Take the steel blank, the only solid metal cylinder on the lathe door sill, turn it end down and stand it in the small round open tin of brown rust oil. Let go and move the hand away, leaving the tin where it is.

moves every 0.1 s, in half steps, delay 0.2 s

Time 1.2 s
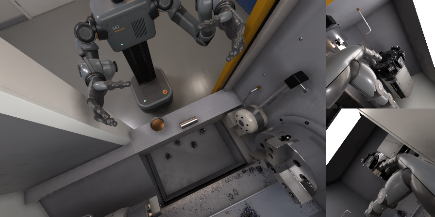C571 R465598290594483469467486407096t517487622i529606624m506607625r482607621e392690350 L537590330430486430430495571096t517513622i529394624m506393625r482393621e552679420

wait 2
Lr501511502
Lr504542495
Lr505563468
Lr503550450
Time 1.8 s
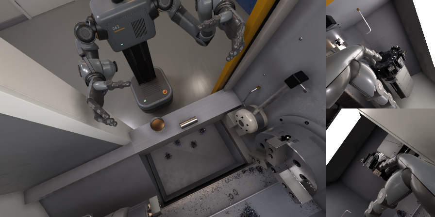C571 R465598290594483469467486407096t517487622i529606624m506607625r482607621e392690350 L537590330430486430430495571096t517513622i529394624m506393625r483401622e552679420

Lr501522458
hold
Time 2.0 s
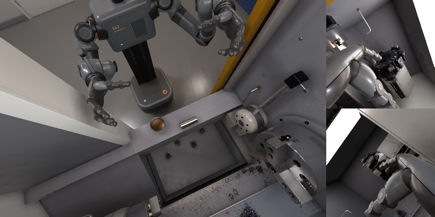C571 R465598290594483469467486407096t517487622i529606624m506607625r482607621e392690350 L537590330430486430430495571096t517513622i529394624m506393625r487451602e552679420

Lr500501493
Lr500499495
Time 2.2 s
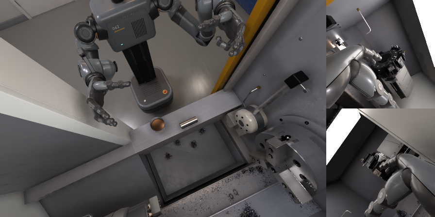C571 R465598290594483469467486407096t517487622i529606624m506607625r482607621e392690350 L537590330430486430430495571096t517513622i529394624m506393625r487461572e552679420

L493510499501500499500t500494502i499506501m500506500
L482524496503502494500t500489502i499511501m500512500
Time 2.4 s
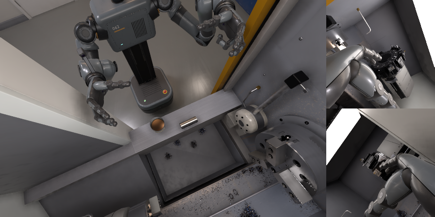C571 R465598290594483469467486407096t517487622i529606624m506607625r482607621e392690350 L537590330430486430430495571096t517513622i529394624m506393625r487461569e552679420

L469542492506504489500t500488501i499511500m500512500
L460556489508506486500t500488500i499512500m500512500
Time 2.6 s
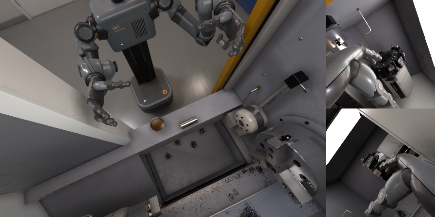C571 R465598290594483469467486407096t517487622i529606624m506607625r482607621e392690350 L535591330430488430430495571096t517510623i529399625m506397625r487460567e551680421

L456572485510506482500t500491500i499505500m500505500
L456582482511506480500t500496500i500505500m500505500
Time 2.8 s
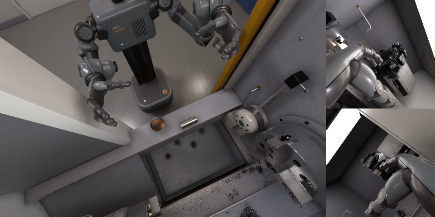C571 R465598290594483469467486407096t517487622i529606624m506607625r482607621e392690350 L532597329428493431431497572078t517501624i528407624m506405625r487460567e551682423

L460590480513508479500t500496500m500502500
L466594477513508476500t500492500i500505500m500504500r500500498
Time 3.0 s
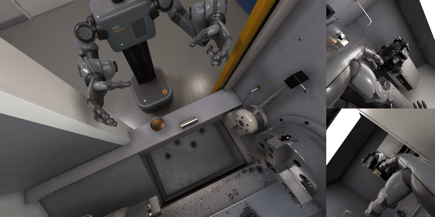C571 R464598290594483469467486407096t517487622i529606624m506607625r482607621e392690350 L527605327426500432432499573069t517495624i527411625m506409625r487460567e550685425

L473594476513508476500t500499500i500502500m500501500r500500499
L480596475513508476500i500499500m500501500
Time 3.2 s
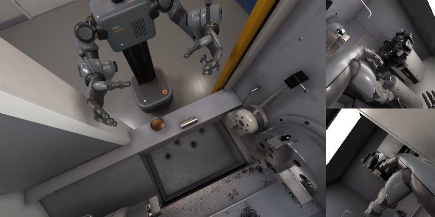C571 R464598290594483469467486407096t517487622i529606624m506607625r482607621e392690350 L523616325425510435434501575065t517494624i527413624m506411625r487460567e549687429

L486596475513508476500i500498500r500500501
L493598473514508477500
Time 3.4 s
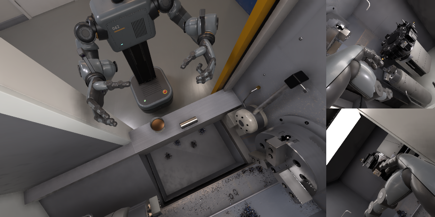C571 R465598290594483469467486407096t517487622i529606624m506607625r482607621e392690350 L520627322424519438437503577061t517491624i527415625m506413625r487460566e549689431

L499598473514508477500
L504598473513508476500
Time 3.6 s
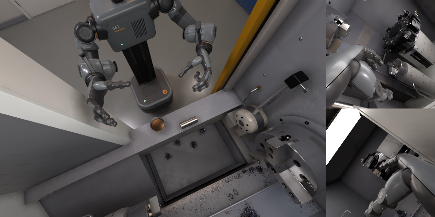C571 R464598290594483469467486407096t517487622i529606624m506607625r482607621e392690350 L518638320425529441440505580064t517493624i527413625m506413625r487460566e549689434

L510598473514508475500e511490511
L514596472514508475500e514486506
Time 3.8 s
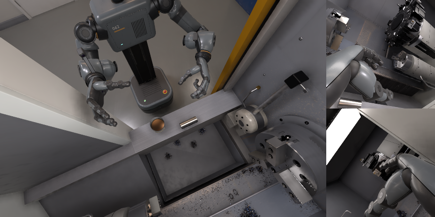C571 R465598290594483469467486407096t517487622i529606624m506607625r482607621e392690350 L518649317426539445443506582064t517493624i527413625m506413625r487460567e549689435

L520594472514508475500
L525594472514508475500
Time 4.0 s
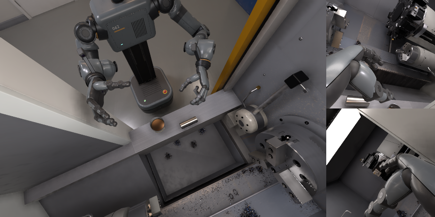C571 R465598290594483469467486407096t517487622i529606624m506607625r482607621e392690350 L520660314428549450446507584064t517493624i527413625m506413625r487460567e551688436

L530592473515508473500
L534590474515508470500
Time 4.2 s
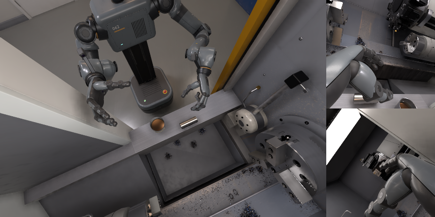C571 R465598290594483469467486407096t517487622i529606624m506607625r482607621e392690350 L522671311432558455450508586064t517493624i527413625m506413625r487460567e552686435

L535580476514508472500
L532568479513508476500
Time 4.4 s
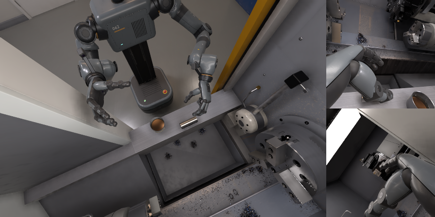C571 R465598290594483469467486407096t517487622i529606624m506607625r482607621e392690350 L526682308437567461453508588064t517493624i527413625m506413625r487460567e553685433

L527550484511506480500
L521534490508504486500
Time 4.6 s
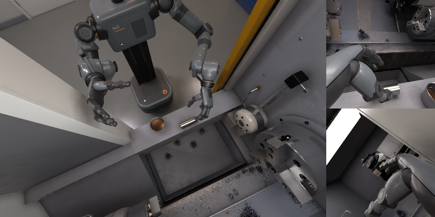C571 R465598290594483469467486407096t517487622i529606624m506607625r482607621e392690350 L530690306443575466457508590064t517493624i527413625m506413625r487460567e553683431

L513518496506502491500
L504506499
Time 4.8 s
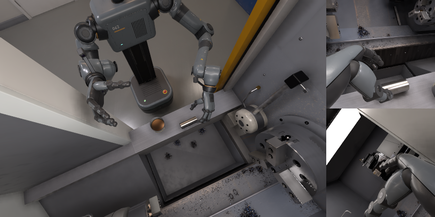C571 R465598290594483469467486407096t517487622i529606624m506607625r482607621e392690350 L533696304448580471460507591064t517493624i527413625m506413625r487460567e554682429

hold
hold
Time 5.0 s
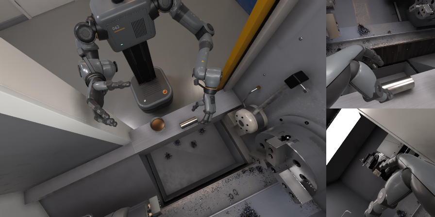C571 R465598290594483469467486407096t517487622i529606624m506607625r482607621e392690350 L534697304449582472461506592064t517493624i527413625m506413625r487460567e554681429

L496516499
L490532496
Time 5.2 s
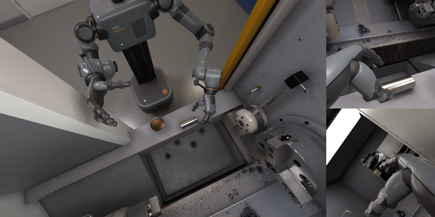C571 R465598290594483469467486407096t517487622i529606624m506607625r482607621e392690350 L534697304449582472461507592064t517493624i527413625m506413625r487460567e554681429

L486544494
L486546494
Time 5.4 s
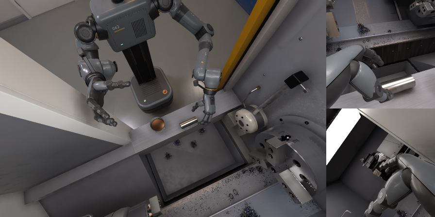C571 R465598290594483469467486407096t517487622i529606624m506607625r482607621e392690350 L533702304449582472461507592064t517493624i527413625m506413625r487460567e553683429

L489544494
L490536496
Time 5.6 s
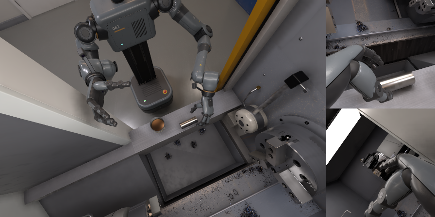C571 R465598290594483469467486407096t517487622i529606624m506607625r482607621e392690350 L532706303449582473461506592064t517493624i527413625m506413625r487460567e551685428

L493526499
L493516499
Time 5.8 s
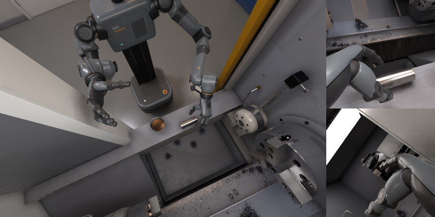C571 R465598290594483469467486407096t517487622i529606624m506607625r482607621e392690350 L531710303449582472461507592064t517493624i527413625m506413625r487460567e550686428

L496508499
hold
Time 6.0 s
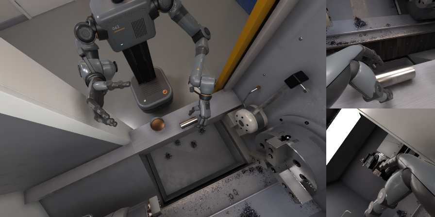C571 R465598290594483469467486407096t517487622i529606624m506607625r482607621e392690350 L530712302449582472461507592064t517493624i527413625m506413625r487460567e549687428

hold
hold
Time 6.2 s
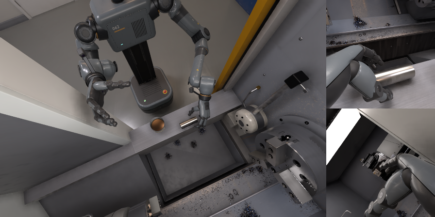C571 R465598290594483469467486407096t517487622i529606624m506607625r482607621e392690350 L530712302449582472461507592064t517493624i527413625m506413625r487460567e549687428

Lt500496500i499505500m500505500
hold
Lt500496500i499505500m500505500
Lt500496500i500505500m500505500
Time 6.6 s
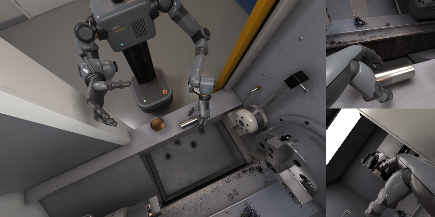C571 R465598290594483469467486407096t517487622i529606624m506607625r482607621e392690350 L530712302449582472461507592059t517491624i527416625m506415625r487460567e549687428

Lt500496500i500505500m500505500
Lt500496500i500505500m500505500
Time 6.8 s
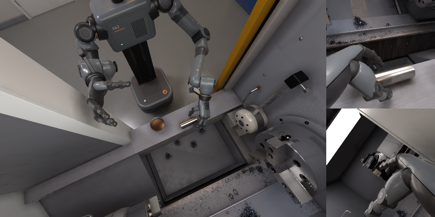C571 R465598290594483469467486407096t517487622i529606624m506607625r482607621e392690350 L530712302449582472461507592054t517489624i527419625m506418625r487460567e549687428

Lt500496500i500505500m500505500
Lt500496500i500505500m500505500
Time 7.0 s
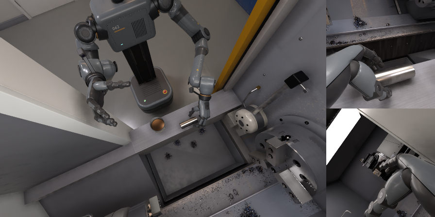C571 R465598290594483469467486407096t517487622i529606624m506607625r482607621e392690350 L530712302449582472461507592048t517487624i526422625m506422625r487460567e549687428

Lt500496500i500505500m500505500
Lt500496500i500505500m500505500
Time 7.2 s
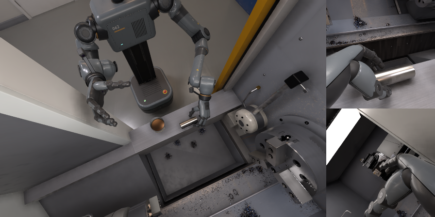C571 R465598290594483469467486407096t517487622i529606624m506607625r482607621e392690350 L530712302449582472461507592043t517484624i526425625m506425625r487460567e549687428

Lt500495500i500505500m500505500
Lt500495500i500499500m500500499
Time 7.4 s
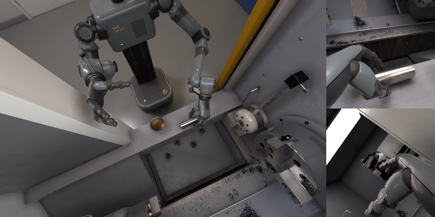C571 R465598290594483469467486407096t517487622i529606624m506607625r482607621e392690350 L530712302449582472461507592038t517482624i526428625m506427625r487460567e549687428

Lt500495499i500502499m500503499
Lt501485496i499508498m500509497r500500498
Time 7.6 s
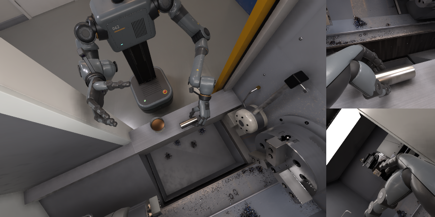C571 R465598290594483469467486407096t517487622i529606624m506607625r482607621e392690350 L530712302449582472461507592035t517480624i526430625m506429625r487460567e549687428

Lt502475493i499515497m500515496r500500497
Lt502472491i499516496m500516494r500500497
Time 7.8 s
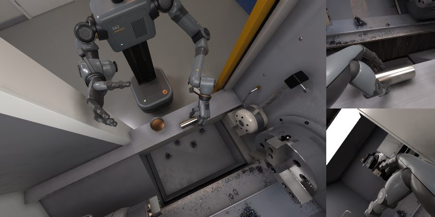C571 R465598290594483469467486407096t517487622i529606624m506607625r482607621e392690350 L530712302449582472461507592033t517479623i526429624m506429625r487460566e549687428

Lt502471491i499516496m500516494r500500497
Lr500500497
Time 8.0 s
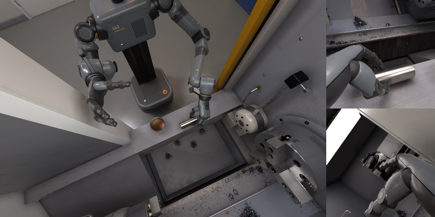C571 R465598290594483469467486407096t517487622i529606624m506607625r482607621e392690350 L530712302449582472461507592031t517478623i526430625m506430625r487460564e549687428

Lr500500497
Lr500500497
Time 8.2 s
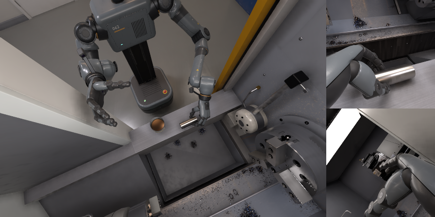C571 R464598290594483469467486407096t517487622i529606624m506607625r482607621e392690350 L530712302449582472461507592031t517478623i526431624m506430625r487460563e549687428

hold
L500498500501500496500t503471491r500499497
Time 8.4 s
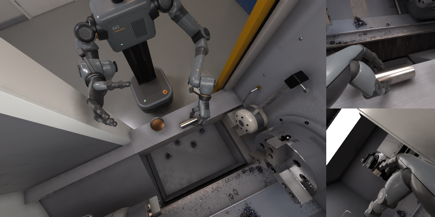C571 R464598290594483469467486407096t517487622i529606624m506607625r482607621e392690350 L530712302449582472460507592031t517478623i526431624m506430625r487460561e549687428

L497492500503500489500
L494484497506502483500
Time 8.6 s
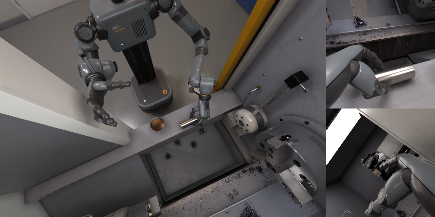C571 R464598290594483469467486407096t517487622i529606624m506607625r482607621e392690350 L530712302450582472460507592031t517478623i526431624m506430625r487460559e549687428

L490476496506502477500r500499499
L486472497504502470500
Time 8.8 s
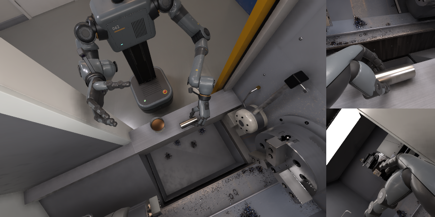C571 R465598290594483469467486407096t517487622i529606624m506607625r482607621e392690350 L530712302454585474461507592031t517478623i526431624m506430625r487459557e549686427

R497498503 L483470497504504465500
L482468496503506463500
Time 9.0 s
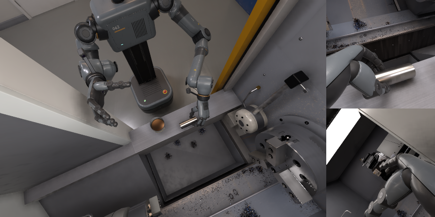C571 R465598290594483469467486407096t517487622i529606624m506607625r482607621e392690350 L529710302462589476462509592031t517478623i526431624m506430625r487458557e549685425

L482472496501506465500
L480476497498508465500
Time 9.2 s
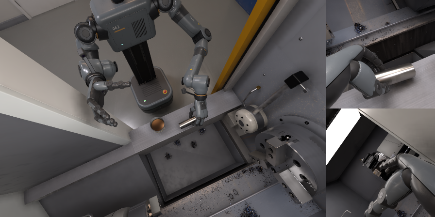C571 R465598290594483469467486407096t517487622i529606624m506607625r482607621e392690350 L528707301474594478465512593031t517478623i526431624m506430625r487458557e550683422

L479478499498510465500
L479480499498512465500
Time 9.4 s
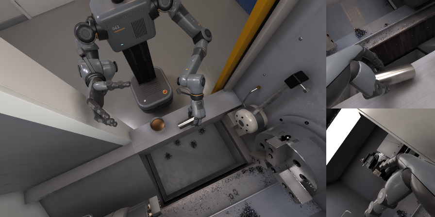C571 R465598290594483469467486407096t517487622i529606624m506607625r482607621e392690350 L526705301486597478469517594031t517478623i526431624m506430625r487458557e550682420

L477480497497514466500
L477482497496516467500
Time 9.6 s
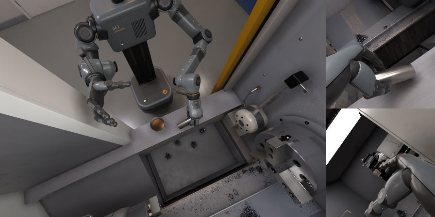C571 R465598290594483469467486407096t517487622i529606624m506607625r482607621e392690350 L524703301499598478476521595031t517478623i526431624m506430625r487458557e549681418

L477484497496516467500e504484487
L479488499496516467500e504484490
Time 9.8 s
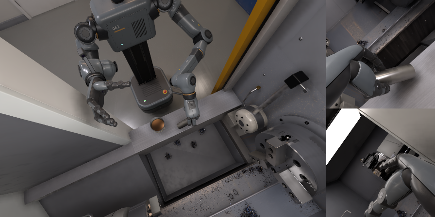C571 R465598290594483469467486407096t517487622i529606624m506607625r482607621e392690350 L522701300510597477484525596031t517478623i526431624m506430625r487458557e549679416

L479488499496518470500e503488492
L477488500496520470500e503488492
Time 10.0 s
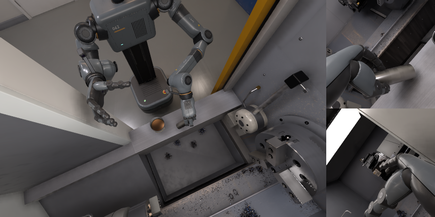C571 R465598290594483469467486407096t517487622i529606624m506607625r482607621e392690350 L520700300520594474493528596031t517478623i526431624m506430625r487458557e550678415

L477490500497520469500e503488492
L477492500497520469500e503488492
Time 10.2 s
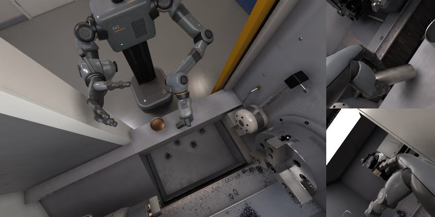C571 R465598290594483469467486407096t517487622i529606624m506607625r482607621e392690350 L518699299529591471503529596031t517478623i526431624m506430625r487458557e550677414

L477492500498522470500e504488493
L477494500500522472500e504486493
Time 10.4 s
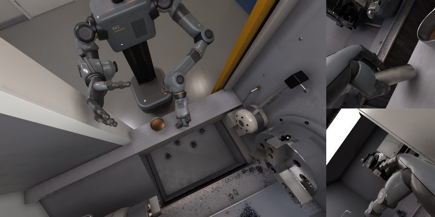C571 R465598290594483469467486407096t517487622i529606624m506607625r482607621e392690350 L516698299537587467514529595031t517478623i526431625m506430625r487458557e550675413

L477494500500522472500e504484493
L477496500500522472500e504484493
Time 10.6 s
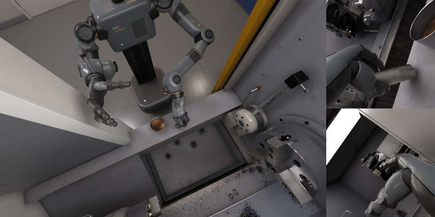C571 R465598290594483469467486407096t517487622i529606624m506607625r482607621e392690350 L514698299544582464525527593031t517478623i526431625m506430625r487458557e551674412

L477496500500522472500e503484492
L476494501500524472500e506482491
